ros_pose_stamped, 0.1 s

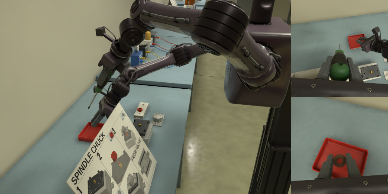R 701 10 67, 58 25 -78, 40 -91 0, 27. L 561 198 375, 52 -14 -84, -26 -96 0, 31. Base. Camera 240 1005 741, 19 -87 -45, -98 -21 0
right_pose: {position: {x: 0.7008, y: 0.0105, z: 0.0668}, orientation: {x: -0.922, y: -0.195, z: -0.328, w: 0.069}}
right_gripper: {position: 0.0271}
left_pose: {position: {x: 0.5614, y: 0.1977, z: 0.3753}, orientation: {x: 0.951, y: -0.127, z: 0.281, w: 0.038}}
left_gripper: {position: 0.0313}
base: {forward: 0.0000, left: 0.0000, turn_left: 0.000}

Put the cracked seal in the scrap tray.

right_pose: {position: {x: 0.7011, y: 0.0103, z: 0.0648}, orientation: {x: -0.922, y: -0.195, z: -0.328, w: 0.069}}
right_gripper: {position: 0.0230}
left_pose: {position: {x: 0.5613, y: 0.1976, z: 0.3756}, orientation: {x: 0.950, y: -0.127, z: 0.281, w: 0.038}}
left_gripper: {position: 0.0000}
